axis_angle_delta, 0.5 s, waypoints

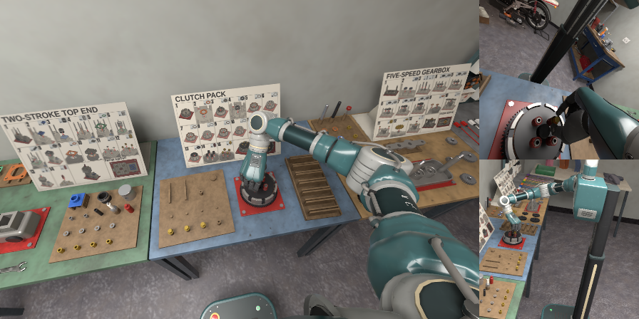R 466 -143 903, 0 -1 -100, -89 45 0, 9, tips 15 30 124, 15 64 125, 6 44 74, -10 40 66, -22 39 59. Base. Head -11 53. Camera 127 -18 1526, 59 -11 -80, -19 -98 0

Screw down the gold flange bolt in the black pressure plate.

position: 0.0 0.1 0.0; rotation: 0.00 -0.04 -1.00 7.8; gripper: 0.0; thumb: 0.0 0.7 0.0; index: 0.0 -0.8 0.0; middle: 0.0 0.0 -0.1; ring: 0.0 0.0 0.0; little: 0.0 0.0 0.0
base: 0.0 0.0 0.0
